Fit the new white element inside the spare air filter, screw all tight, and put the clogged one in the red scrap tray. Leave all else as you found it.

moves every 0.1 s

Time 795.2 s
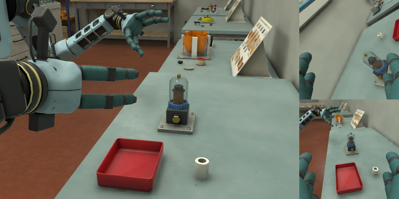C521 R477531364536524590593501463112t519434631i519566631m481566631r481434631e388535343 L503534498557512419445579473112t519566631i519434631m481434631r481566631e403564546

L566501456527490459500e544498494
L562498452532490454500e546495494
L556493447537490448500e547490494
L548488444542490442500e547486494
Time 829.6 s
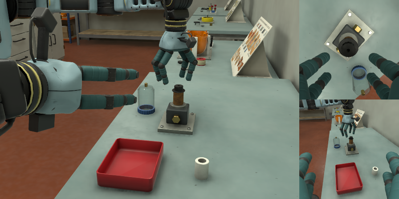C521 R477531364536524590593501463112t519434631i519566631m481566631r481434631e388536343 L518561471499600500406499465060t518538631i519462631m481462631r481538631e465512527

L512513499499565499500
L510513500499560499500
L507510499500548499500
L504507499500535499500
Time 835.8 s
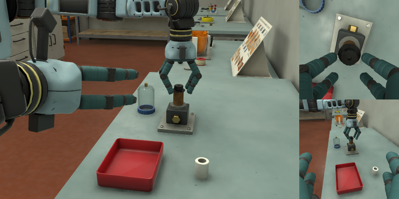C521 R476531364536524590593501463112t519434631i519566631m481566631r481434631e388535343 L520565461500600500600500491037t518527631i519474631m481474631r481526631e468515518

L488500504500571500500
L489500506500571500500
L490500508500570500500
L492499510500570500500
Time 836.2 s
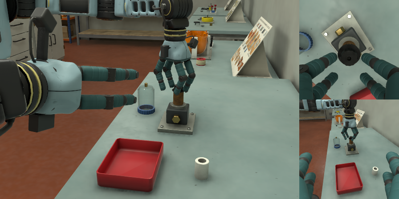C521 R476531364536524590593501463112t519434631i519566631m481566631r481434631e388535343 L517566463501600500567499426037t518527631i519474631m481473631r481526631e467515522

L494499511500570500500
L496499512500571500500
L499500512501571500500
L501499512501571500500
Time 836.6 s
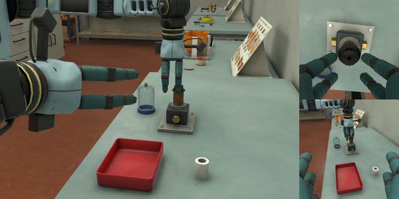C521 R476531364536524590593501463112t519434631i519566631m481566631r481434631e388535343 L516566467500600500478500402037t518527631i519474631m481473631r481526631e466514526

L504499511500570500500
L506499510500570500500e500496501
L508500508500570500500e500495499
L509500506500571500500
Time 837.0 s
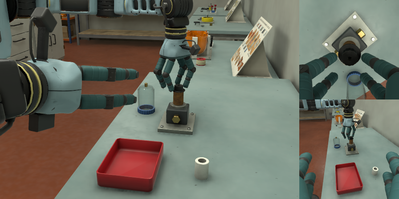C521 R477531364536524590593501463112t519434631i519566631m481566631r481434631e388535343 L518566470500600500412500452037t518527631i519474631m481473631r481526631e465513527

L510499503500571500500
L510499501500571499500
L509499499500566499500
L506499499500547499500
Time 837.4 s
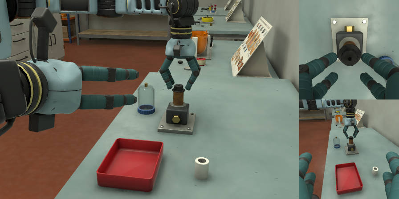C521 R477531364536524590593501463112t519434631i519566631m481566631r481434631e388535343 L522566470500600499405500531037t518527631i519474631m481473631r481526631e466513525

hold
hold
hold
hold
L498500501501500500500t500493500i500506500m500506500r500495500
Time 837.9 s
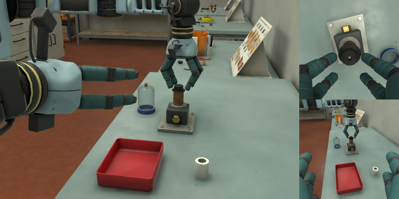C521 R476531364536524590593501463112t519434631i519566631m481566631r481434631e388535343 L523565470500600499410501543036t518526631i519474631m481473631r481526631e466513524

L498501501501499501500t500487500i500512500m500512500r500489500
Lt500487500i500512500m500512500r500489500
L498500500500495500500t500494500i500505500m500505500r500490500
L495501501500477499500t500500499i500500499m500505500r500495500
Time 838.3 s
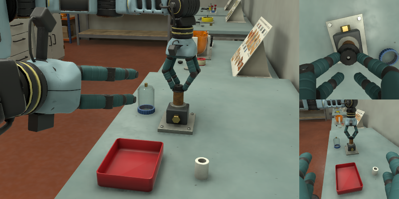C521 R476531364536524590593501463112t519434631i519566631m481566631r481434631e388535343 L522565471500600500409500541022t518518632i519480632m481484631r481516631e466512523

L492501502500455499500t501494498i500506498m500503499r500498499
L489501501500438500500t501489496i500515495m500511496r500492496
L488500499500431500500t501484494i500522492m500517492r500485493
L489500496500429500500t500482493i500524490m500518491r500483492
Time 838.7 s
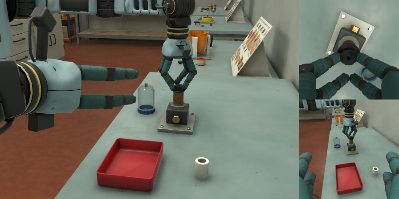C521 R476531364536524590593501463112t519434631i519566631m481566631r481434631e388535343 L519566471500600500404500471020t519517631i519481631m481494627r481507627e466513526

L490500494500429500500m500512494r500488494
L491500493500428500500r500490495
L493500491500428499500
L495500490500428499500
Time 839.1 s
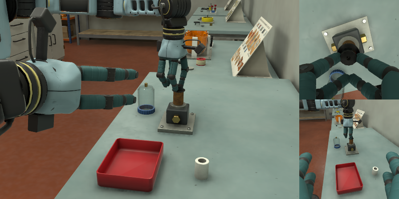C521 R476531364536524590593501463112t519434631i519566631m481566631r481434631e388535343 L516566468500600501459501409020t518517631i519481631m481495627r481506627e466514526

L497500490500429499500
L500500490500429500500e502499490
L502500490500429500500
L504500491500429500500
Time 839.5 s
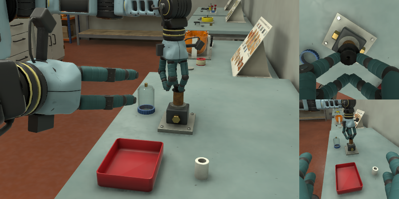C521 R476531364536524590593501463112t519434631i519566631m481566631r481434631e388535343 L516566464500600501532501405020t518517631i519481631m481495627r481506627e466514523

L506500493500429499500
L507500495500429499500
L508500497500429499500
L509500499500429500500
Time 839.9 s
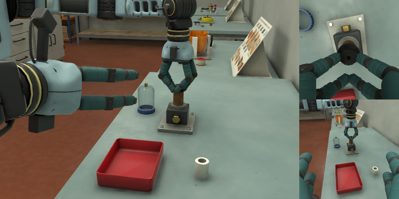C521 R477531364536524590593501463112t519434631i519566631m481566631r481434631e388535343 L519566461500600501596500472020t518517631i519481631m481495627r481506627e467514519

L509500501500429500500
L509500503500429499500
L508500505500429499500
L507500507500430499500
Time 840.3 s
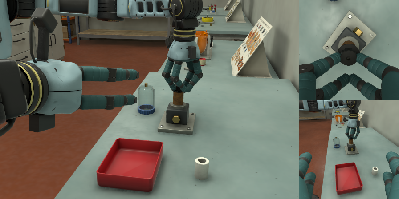C521 R477531364536524590593501463112t519434631i519566631m481566631r481434631e388535343 L523566462500600501585500553019t518517631i519481631m481495627r481506627e468515516

L506500509500430500500
L504500510500429500500
L502500511500429499500
L499500512500429499500
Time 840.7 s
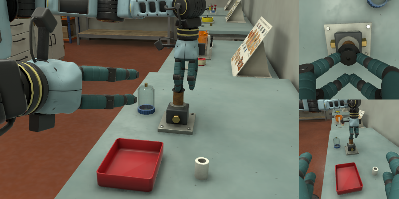C521 R477531364535524590593501463112t519434631i519566631m481566631r481434631e388535343 L525565466500600501516499599019t518517631i519481631m481495627r481506627e468515516

L497500511500433499500
L497500507500453500500
L497500504500476500500
L498500501
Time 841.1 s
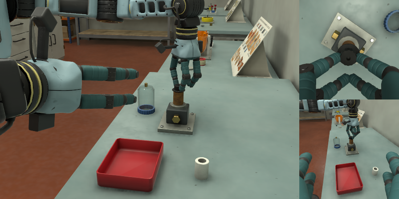C521 R476531364536524590593501463112t519434631i519566631m481566631r481434631e388535343 L525565468500600500465500594019t518517631i519481631m481495627r481506627e467516518

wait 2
Lt500488496i500518494m500507497r500493497
L499500499500501500500t500496499i500506498m500503499r500498499
Lt500501500i500499500m500499500r500501500
L499500499500505500500t500503500i500497500m500497500r500503500
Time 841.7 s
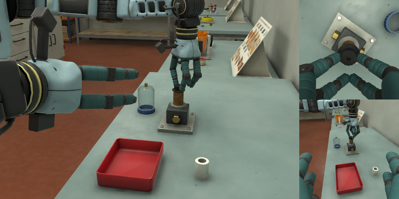C521 R476531364536524590593501463112t519434631i519566631m481566631r481434631e388535343 L525565468500600500465499594021t518518632i519480631m481494628r481507628e467516518

L499500496500524500500t500505500i500495500m500495500r500505500
L499500493500545500500t500510499i500489499m500485502r500514502
L499499490500561500500t501510499m500484503r500515503
L497499489500568500500t501505500i500495500m500486503r500513503
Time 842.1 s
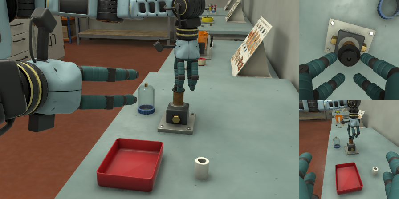C521 R477531364536524590593501463112t519434631i519566631m481566631r481434631e388535343 L525566466500600501507499600039t518527631i519472631m481483629r481518629e468516516

L495499490500570500500t501500500i500501500m500491502r500508502
L492500492500570500500t500498500
L491499493500570500500i500503500r500503500
L489499495500570500500r500502500
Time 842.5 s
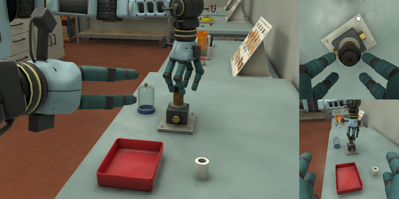C521 R476531364536524590593501463112t519434631i519566631m481566631r481434631e388535343 L524566463500600501572500569039t519527631i519472631m481475631r481525631e468515515

L489499497500570500500m500499500
L488499499500570501500
L488499501500570501500
L488499503500570501500
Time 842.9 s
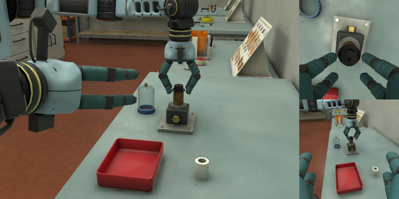C521 R476531364536524590593501463112t519434631i519566631m481566631r481434631e388535343 L520565461500600501598500481038t519527631i519473631m481474631r481526631e467515518

L489500506500570501500
L490500508500570501500
L492500510500570501500
L494499511499570500500
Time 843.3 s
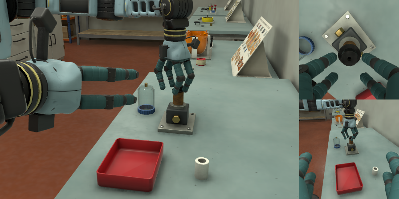C521 R476531364536524590593501463112t519434631i519566631m481566631r481434631e388535343 L516566464500600501551501414037t519527631i519473631m481474631r481526631e467515522

L496499512499570500500e499495509
L498499512500570501500
L501499512500570501500
L503500511500570501500
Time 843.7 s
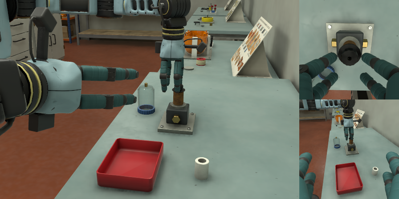C521 R476531364536524590593501463112t519434631i519566631m481566631r481434631e388535343 L516566468500600501470501405037t519527631i519473631m481474631r481526631e466513526

L505499509500570500500
L507499508500570500500
L509499506500570500500
L510499504500570500500
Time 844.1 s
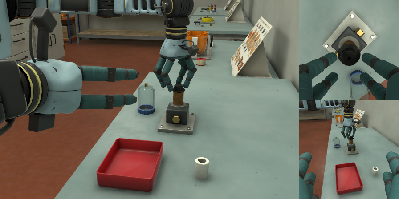C521 R476531364536524590593501463112t519434631i519566631m481566631r481434631e388535343 L518565470500600501409500459037t519527631i519473631m481474631r481526631e466513526

L510500502500570500500
L509500500500566500500
L506500499500546500500
L502499499500524500500
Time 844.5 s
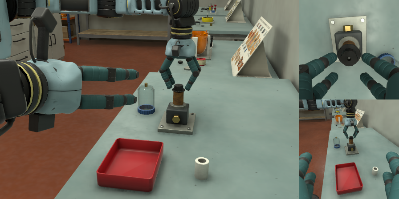C521 R477531364536524590593501463112t519434631i519566631m481566631r481434631e388535343 L522566471500600500406500534037t519527631i519473631m481474631r481526631e466513524

hold
hold
hold
Lt500494500i500506500m500506500r500494500
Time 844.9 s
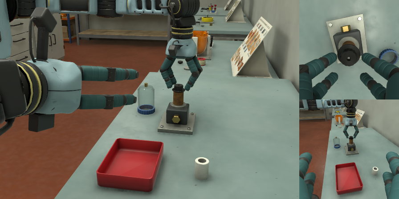C521 R476531364536524590593501463112t519434631i519566631m481566631r481434631e388535343 L522565470500600500408500540037t519527631i519474631m481474631r481526631e466513523

L500499501500499500500t500488500i500512500m500512500r500488500
Lt500488500i500512500m500512500
L499499501499495500500t500499500i500502500m500503500r500498500
L495500501499477500500t500496498i500508497m500506497r500494498
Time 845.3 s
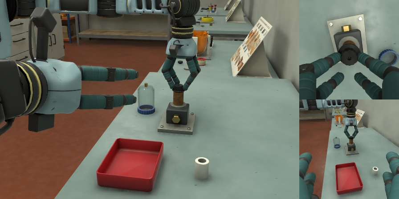C521 R476531364536524590593501463112t519434631i519566631m481566631r481434631e388535343 L522565471500600500407500537024t519520632i519480632m481483631r481517631e466513523

L492500502500455500500t500490495i500516493m500513494r500488494
L489499501500438500500t500486494i500520491m500518492r500482492
L488499499500432499500t500487495m500514494
L488499497500430499500t500486495i500520492m500509496r500491496
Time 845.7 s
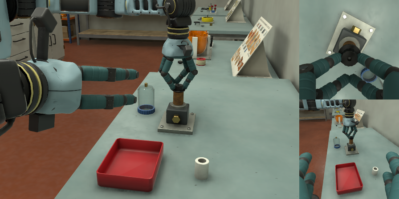C521 R477531364535524590593501463112t519434631i519566631m481566631r481434631e388535343 L519566470500600500405500467020t518518630i519482630m481494626r481506626e466513526

L489498495500430500500
L490498493500430500500e501499497
L492499491500430500500e502499494
L494499490500430500500e502498493
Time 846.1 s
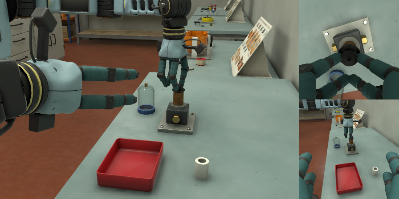C521 R477531364536524590593501463112t519434631i519566631m481566631r481434631e388535343 L516566468500600501461501408020t518518630i519482631m481495626r481506626e466513526

L497499489499429500500
L499498489499429500500
L501498489500430499500
L504499490500430500500
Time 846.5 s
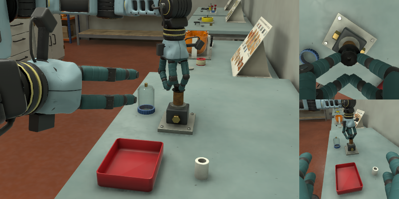C521 R477531364536524590593501463112t519434631i519566631m481566631r481434631e388535343 L516565464500600500544500410020t518518630i519482631m481495626r481506626e466514523

L506499491500430500500
L507499493500430499500
L508499495500430499500
L509498497500430499500
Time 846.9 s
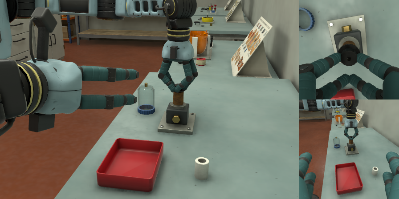C521 R477531364536524590593501463112t519434631i519566631m481566631r481434631e388535343 L519565461500600500596500473020t518518630i519482631m481495626r481506626e467514519

L510498500500430500500
L510499502500430500500
L509499504500430499500
L508498506500430499500
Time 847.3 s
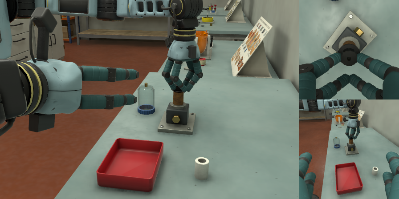C521 R477531364536524590593501463112t519434631i519566631m481566631r481434631e388535343 L523565462500600500584500554020t518518630i519482631m481495626r481506626e468515516

L507498508500430499500
L505499510500430500500
L503499511500430500500i499521491
L500499511500430500500
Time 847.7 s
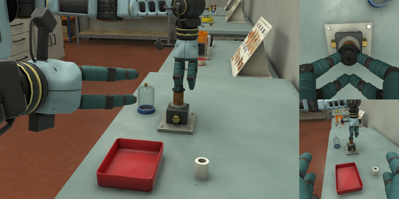C521 R477531364536524590593501463112t519434631i519566631m481566631r481434631e388535343 L525565465500600500516500599020t518518630i519482631m481495626r481506626e468515516

L498498511500433500500
L498498508500453500500
L498499504500476500500
hold
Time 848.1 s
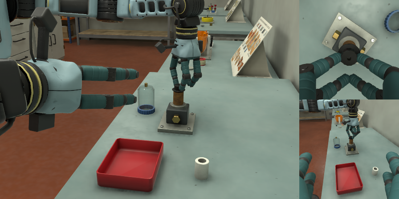C521 R476531364536524590593501463112t519434631i519566631m481566631r481434631e388535343 L525565468500600500465500594020t518518630i519482631m481495626r481506626e467516519

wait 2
Lt500490497i499516494m500506498r500494498
L499499500500501500500t500497499i500506498m500502499r500498499
Lt500501500i500499500m500499500r500501500
L499499500500504500500t500503500i500497500m500497500r500503500
